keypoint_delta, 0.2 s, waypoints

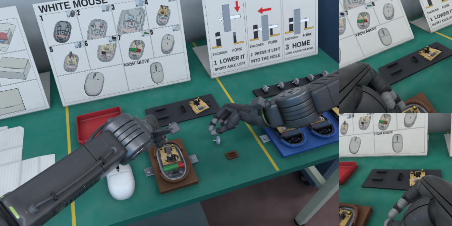R 96 530 419, -69 66 -30, -25 17 95, 0, tips 13 33 103, 14 48 104, 5 36 57, -8 34 52, -18 33 47. L -29 524 387, 41 91 9, 26 -3 -97, 0, tips 18 -37 68, 15 -40 105, 6 -36 63, -8 -34 55, -19 -33 50. Camera 596, -2 74 67, 100 3 0

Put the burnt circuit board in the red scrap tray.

R491500498500500499500500499t500501501i500499501m500500505r500500504l500500503 L496503500502499496501499505t501499500i500500500m500500500r500500500l500500500
